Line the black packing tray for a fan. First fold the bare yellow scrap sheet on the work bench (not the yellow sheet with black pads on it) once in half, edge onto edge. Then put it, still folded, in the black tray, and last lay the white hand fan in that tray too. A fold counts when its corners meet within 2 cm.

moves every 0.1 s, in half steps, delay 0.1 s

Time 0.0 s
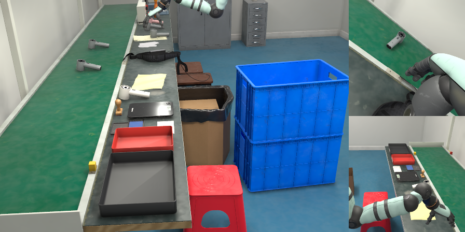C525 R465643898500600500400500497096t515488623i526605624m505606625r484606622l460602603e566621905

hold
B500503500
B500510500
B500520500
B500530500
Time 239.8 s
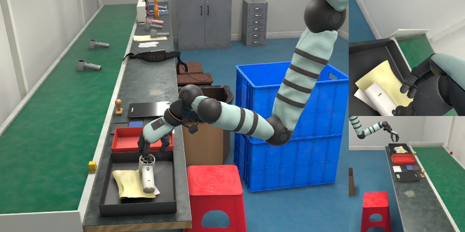C525 R481669530488596526407499462021t515529624i522565625m505565625r488564622l468565609e581652533

R502502500500498510500t500505499i500497499m500498499
R508506502499500512500t500501500i500499500m500499500
R509506498500498516500
R505504495500496525500
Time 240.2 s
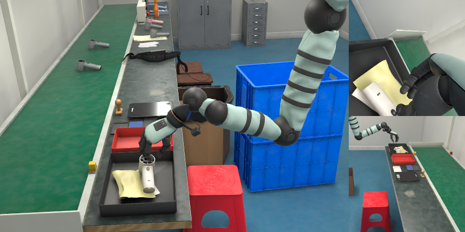C525 R482670531481594527408493461017t515531624i522563625m505564625r488564622l468565609e588654536

R509508498500496527500
R507508497499498522500
R503506497498498516500
hold
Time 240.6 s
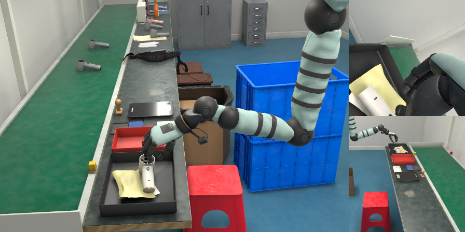C525 R482671530465590527412477459019t515530624i522564625m505564625r488564622l468565609e600656539

hold
hold
hold
R500500500
R500500498 B500499500
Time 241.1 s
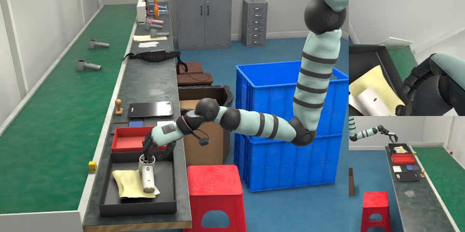C525 R482671530463589526412475459019t515530624i522564625m505564625r488564622l468565609e602657539

R499500496 B500498500
R499500494 B500496500
R500500492 B500495500
R500500490 B500495500
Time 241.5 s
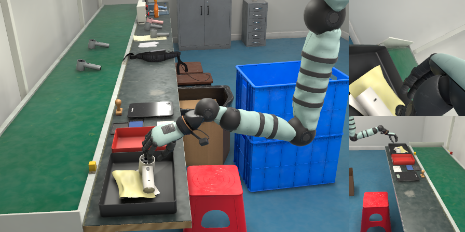C525 R482671530463589526412475459019t515530624i522564625m505564625r488564622l468565609e602656540

R501500486 B500494500
R502500484 B500493500
R501500486 B500491500
R500500482 B500490500
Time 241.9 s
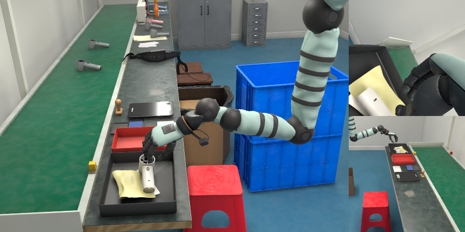C525 R482671530463589526412475459019t515530624i522564625m505564625r488564622l468565609e601656542

R501500480 B500490500
R502500476 B500489500
R502500476 B500488500
R500500475 B500487500
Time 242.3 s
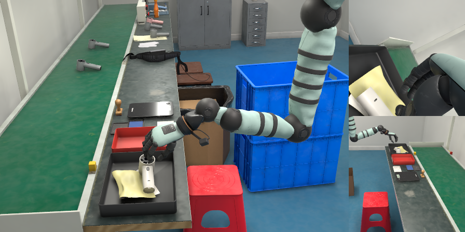C525 R482671530463589526412475459019t515530624i522564625m505564625r488564622l468565609e600656546

R500500473 B500487500
R501498471 B500486500
R501500471 B500486500
R501500469 B500485500
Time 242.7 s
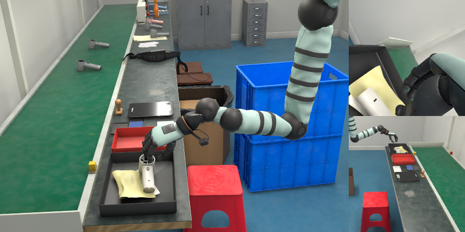C525 R482671530463589526412475459019t515530624i522564625m505564625r488564622l468565609e598656550

R502500467 B500484500
R502500467 B500484500
R501500469 B499484500
R502500466 B499484500
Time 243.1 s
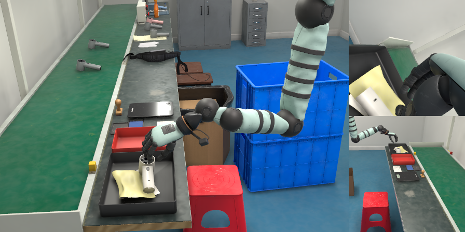C525 R482671530463589526412475459019t515530624i522564625m505564625r488564622l468565609e596656554

R502500467 B500483500
R500500467 B500483500
R500500467 B500483500
R502500466 B500483500
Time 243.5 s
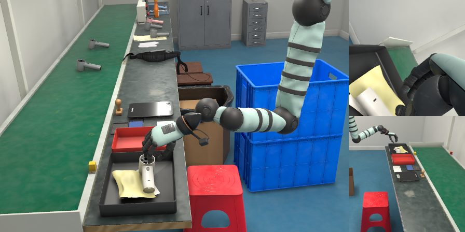C525 R482671530463589526412475459019t515530624i522564625m505564625r488564622l468565609e593655558

R502500466 B500483500
R502500467 B500484500
R502500467 B500484499
R500498467 B499484499
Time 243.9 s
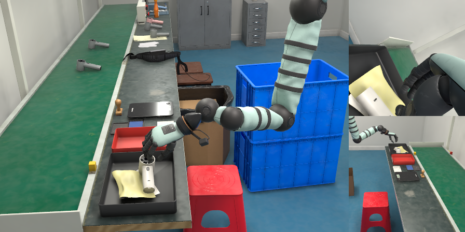C525 R482671530463589526412475459019t515530624i522564625m505564625r488564622l468565609e591654562

R501500469 B499484500
R503500470 B500485501
R501500471 B500486500
R499500471 B500486500
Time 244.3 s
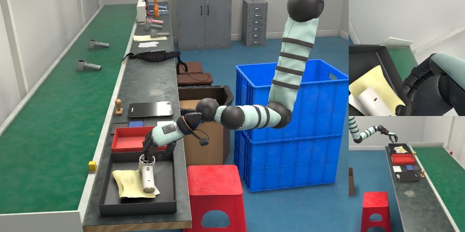C525 R482671530463589526412476459019t515530624i522564625m505564625r488564622l468565609e588653565

R501500471 B500487500
R502500476 B500487500
R502498476 B500488500
R501500478 B500489500
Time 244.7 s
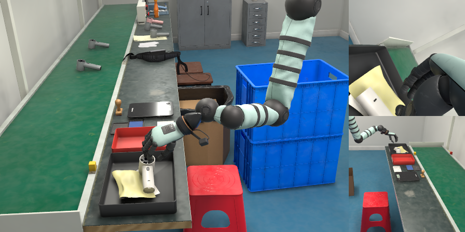C525 R482671530463589526412475459019t515530624i522564625m505564625r488564622l468565609e587652567

R501500480 B500490500
R500500482 B500491500
R500500484 B500492500
R500500484 B500493500
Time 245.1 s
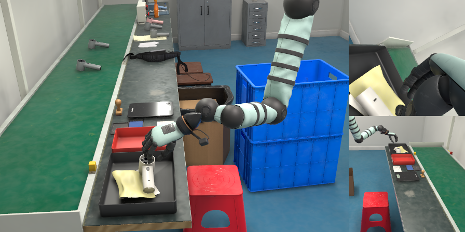C525 R482671530463589526412476459019t515530624i522564625m505564625r488564622l468565609e585651569

R501500488 B500493500
R502500490 B500494500
R500500492 B499496500
R500500492 B499497500
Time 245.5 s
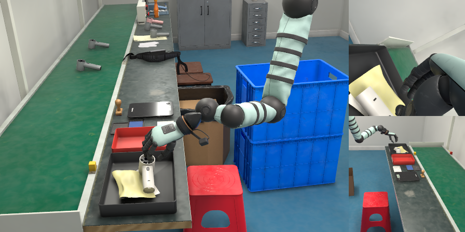C525 R482671530463589526412476459019t515530624i522564625m505564625r488564622l468565609e584650570

hold
R500500500
hold
hold
